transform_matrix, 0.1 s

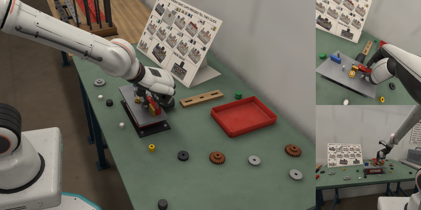R 525 126 92, -3 18 -98, 98 19 0, 9, tips 23 45 177, 23 86 179, 9 64 89, -15 61 79, -31 59 72. Base. Camera 358 -676 755, 17 75 -64, 98 -22 0
matrix: -0.185 0.982 -0.033 0.525 0.965 0.188 0.181 0.126 0.184 0.002 -0.983 0.092; gripper: 0.009; thumb: 0.023 0.045 0.177; index: 0.023 0.086 0.179; middle: 0.009 0.064 0.089; ring: -0.015 0.061 0.079; little: -0.031 0.059 0.072
base: 0.000 0.000 0.000

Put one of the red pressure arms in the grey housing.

matrix: -0.185 0.982 -0.033 0.525 0.965 0.188 0.181 0.127 0.184 0.002 -0.983 0.093; gripper: 0.015; thumb: 0.022 0.040 0.177; index: 0.021 0.092 0.177; middle: 0.009 0.063 0.095; ring: -0.015 0.059 0.083; little: -0.031 0.057 0.076
